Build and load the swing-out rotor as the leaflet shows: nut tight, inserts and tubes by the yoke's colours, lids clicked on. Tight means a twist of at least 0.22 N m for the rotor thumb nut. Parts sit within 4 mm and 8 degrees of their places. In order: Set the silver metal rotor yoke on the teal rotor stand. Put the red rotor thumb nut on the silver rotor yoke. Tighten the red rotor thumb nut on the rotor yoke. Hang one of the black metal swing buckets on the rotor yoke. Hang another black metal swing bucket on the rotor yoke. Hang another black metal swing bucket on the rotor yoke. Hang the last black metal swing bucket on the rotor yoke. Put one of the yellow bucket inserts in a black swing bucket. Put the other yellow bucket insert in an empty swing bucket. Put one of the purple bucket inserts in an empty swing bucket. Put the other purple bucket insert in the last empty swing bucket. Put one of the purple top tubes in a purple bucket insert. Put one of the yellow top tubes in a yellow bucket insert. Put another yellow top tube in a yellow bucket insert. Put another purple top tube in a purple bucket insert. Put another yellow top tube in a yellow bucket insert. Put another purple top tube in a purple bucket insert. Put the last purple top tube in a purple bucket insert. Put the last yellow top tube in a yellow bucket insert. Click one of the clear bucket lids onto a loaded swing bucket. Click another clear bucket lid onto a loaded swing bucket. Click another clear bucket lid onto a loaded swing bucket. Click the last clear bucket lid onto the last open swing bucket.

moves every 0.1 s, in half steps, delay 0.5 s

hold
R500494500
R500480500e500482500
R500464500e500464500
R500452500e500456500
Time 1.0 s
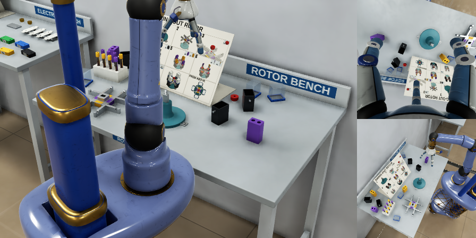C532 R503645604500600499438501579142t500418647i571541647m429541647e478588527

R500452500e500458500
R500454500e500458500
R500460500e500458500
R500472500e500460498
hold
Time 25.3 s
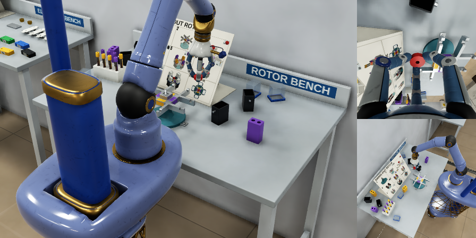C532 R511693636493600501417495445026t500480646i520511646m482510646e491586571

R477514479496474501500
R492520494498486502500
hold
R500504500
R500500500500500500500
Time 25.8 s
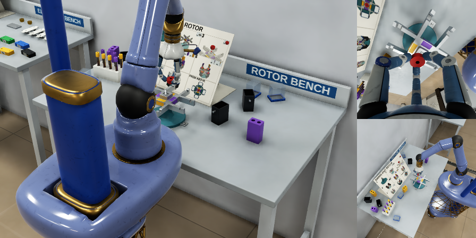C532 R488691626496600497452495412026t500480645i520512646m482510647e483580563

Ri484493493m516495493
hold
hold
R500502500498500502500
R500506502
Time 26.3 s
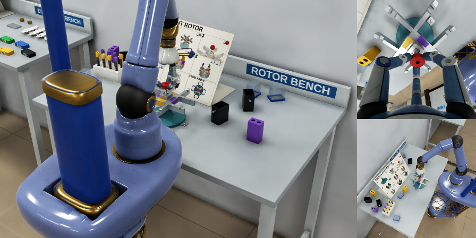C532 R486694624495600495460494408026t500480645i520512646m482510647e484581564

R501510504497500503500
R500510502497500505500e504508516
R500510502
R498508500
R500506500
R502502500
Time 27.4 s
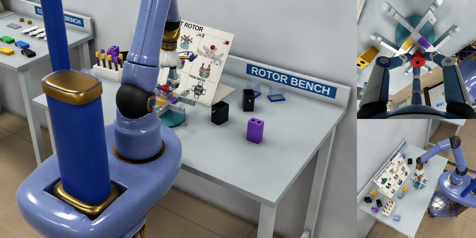C532 R486698625492599493461491408026t500480645i520512646m482510647e485582567

R500508500
hold
R502502498t500506498i488494495m512496495
Rt500502500i496498499m504499499
Rt500499500i501500500m500501500
Ri501501500m499501500
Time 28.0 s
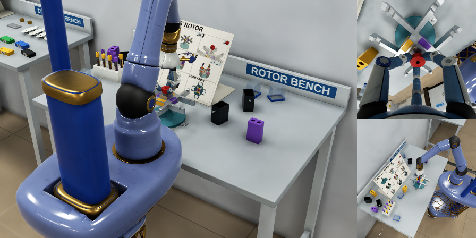C532 R486699625492599493461491408026t500480645i520512646m482511647e486583569

Rt500498499i502501500m499502500
R502502500i502502500m499502500
Rt500494500i505503500m494504500
Rt500493501i504502500m493504499
hold
Rm498501500
hold
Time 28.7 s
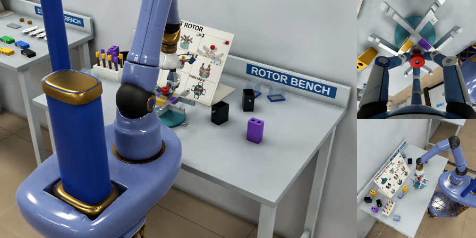C532 R486700625492599493461491408031t500477646i522513647m480512647e486583569

hold
hold
hold
R498500498503500495500
R498500498508500492500
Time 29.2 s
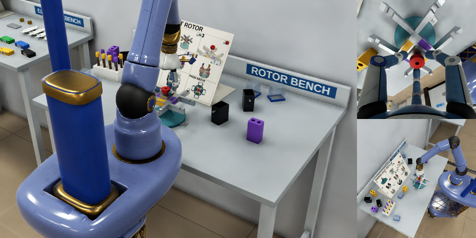C532 R486700625492599493461491408044t500470646i526515647m474516647e486583569

R497498497510500490500
R499500496508500490500
R500500498505500493500
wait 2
Rt500502500i497499500m503498500
Rt500505500i495498500m505497500
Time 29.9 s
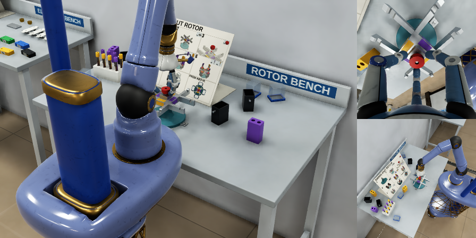C532 R486700625499600499460499408044t500470646i526515647m474516647e482581566

hold
Rt500504500i496497500m505497500
Rt500504500i496497500m505497500
Rt500504500i496497500m505497500
Rt500505500i495497500m501499500
Rt500502499i496498498m505497498
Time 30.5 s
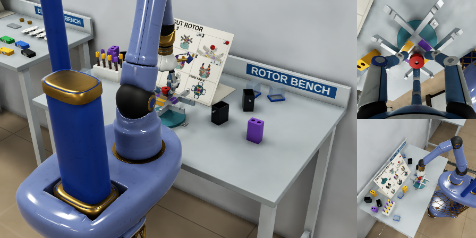C532 R486700625500600500460500408036t500474646i522513647m478513647e482581566

Rt500506497i491495495m510494495
Rt500507496i490494494m512493494
Rt500507497m511494495
hold
Ri491495496
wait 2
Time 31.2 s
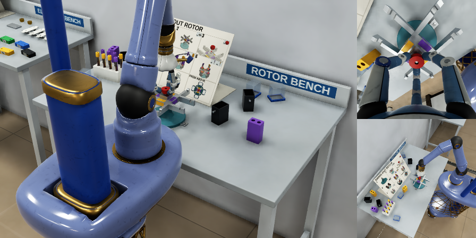C532 R486700625500600500460500408028t500477647i519511647m481511647e482581566

R500498500500546500500t500510496i486492494m515492493
R500498500500594500500t500512495i483491492m517490491
R500498500500608500500t500513494i482490490m519489489
R502500500500610502500t500515493i479489488m520488488
R500498500500608502500t500517492i477488487m522487487
R500498500500608500500t500518492i476487486m523487486
R500498500500610500500
R500498500500610502500e474500504
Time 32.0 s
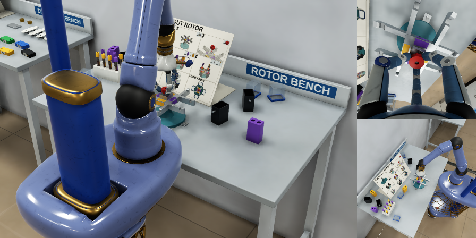C532 R486700625500600500424500435027t500478646i519510646m482511647e480581566

R500498500500608502500
R500498500500610500500
R500498500500610500500
R498498500500610502500
R498500500500610502500
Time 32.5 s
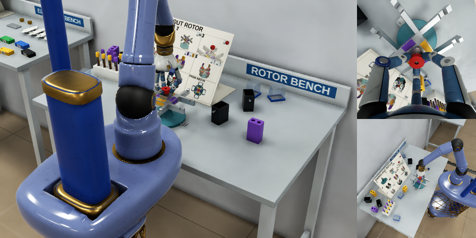C532 R486700625500600500410500543026t500479646i519510646m482510646e473581568

R498500500500608502500
R498498500500610500500
R498500500500608500500e471504507
R498500500500608502500
R498500500500608502500
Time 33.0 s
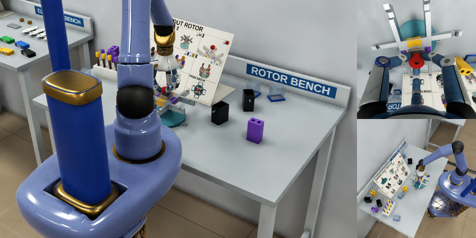C532 R486700625500600500491500600026t500479646i519510646m482510646e468581569

R500500502500608500500
R500500502500610500500
R498500502500610500500m524489486
R500500502500610500500e465510508
R500500502500610500500
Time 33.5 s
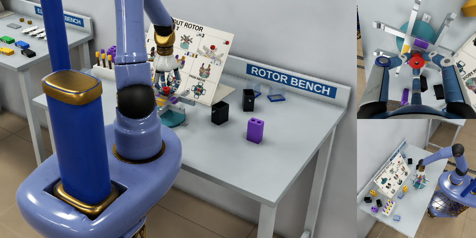C532 R486700625500600500582500558026t500479646i518510646m482510646e461582570

R500500502500608500500
R500500500500610500500
R500500500500610500500t500513494i482490490m519491490
R502502500500610500500t500504498i493496497m506497497e458520512
R502500500500600500500t500499500i500501500m499500500
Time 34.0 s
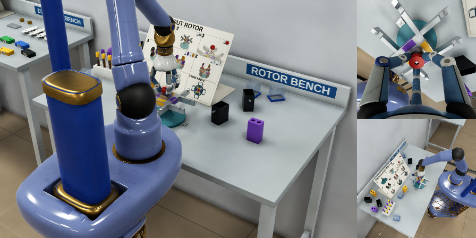C532 R486700625500600500591500458026t500479646i519511646m482511646e453584572

R502500500500562500500t500499500i501501500m499500500
R502502500500522500500t500499500i501501500m499501500
Rt500498500i501501500m498501500
Rt500495500i505503500m494503500
R500500500t500493500i505503500m493504500
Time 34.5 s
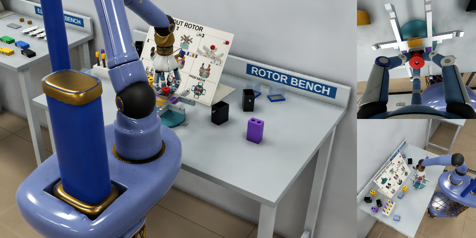C532 R486700625500600500511500401028t500478646i520511647m481511647e443589575

R500500500500490500500t500495500m495502500
R500500500500450500500m498501500
R500498498500408498500i501501500
R500498500500392498500
R500498500500390500500
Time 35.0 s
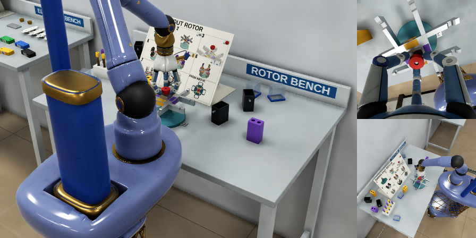C532 R486700625500600500502500400037t500473646i523513647m477513647e442589575

R500498500500392500500
R502498500500390500500
R500500500500390500500
R500500500500392500500
R500498500500392500500
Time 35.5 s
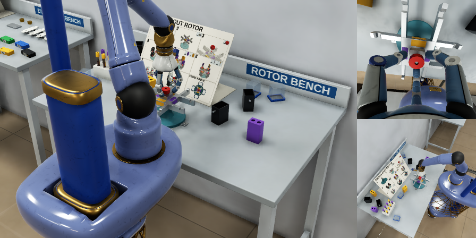C532 R486701625501600500564499423044t500470646i526515647m474515647e448586574

R500498500500390500500e523494495
R500500500500390500500
R500500500500392500500
R502498500500390500500
R502498500500390500500
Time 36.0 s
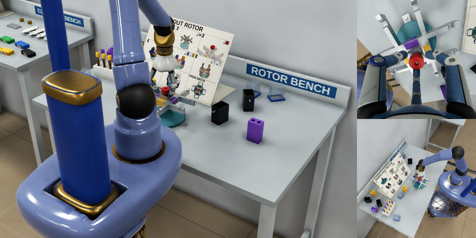C532 R486700625501600500596500528044t500470646i526515647m474515647e459583571

R500500500500392500500
R500500500500392498500
R500500500500390498500
R500500500500390500500
R500498500500390500500e516500496
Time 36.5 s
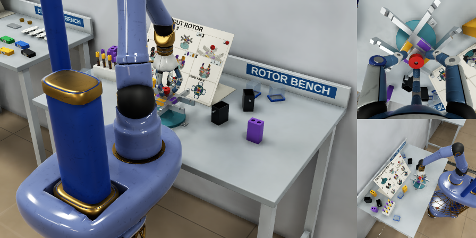C532 R486700625500600500524500597044t500470646i526515647m474515647e466581569

R500498500500392500500
R500500500500392498500
R502500500500392498500
R500500498500390500500
R500500498500392500500
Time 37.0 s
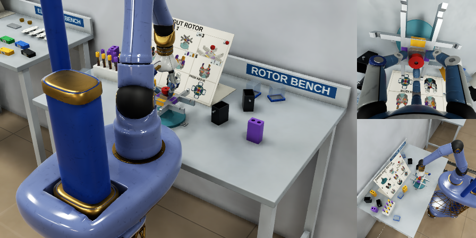C532 R486700625500600500428500569044t500470646i526515647m474515647e472581568

R500500500500392500500
R500500500500390500500t500502500i497498500m503498500
R500498500500392498500t500504500i496497500m505497500
R500498500502402498500i496497500e512500497
R500500500502440500500t500504501i495497500m505497500
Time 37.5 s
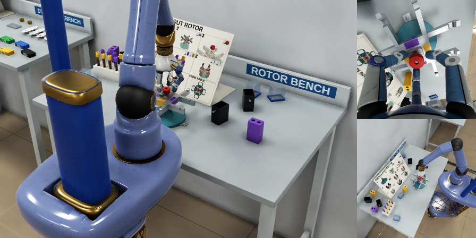C532 R486700625500600500402500483044t500470646i526515647m474515647e476581567

Rt500504501i495498500m505497500
Rt500504500i495498500m505497500
Rt500506500i500500499m501500500
Rt500506499i501500499m500500499
R500500500500510500500t500504498i493496497m507496497
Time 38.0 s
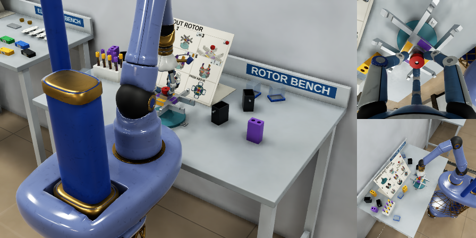C532 R486700625501600500460501408034t500474646i522512647m479512647e482581566

R500500500498550500500t500510495i483490493m517490492
R500500500498592502500t500517492i475486487m525485486
R500500500500608502500t500519490i474486485m526484484
R502500500500608500500m524485485
R500498500500610500500
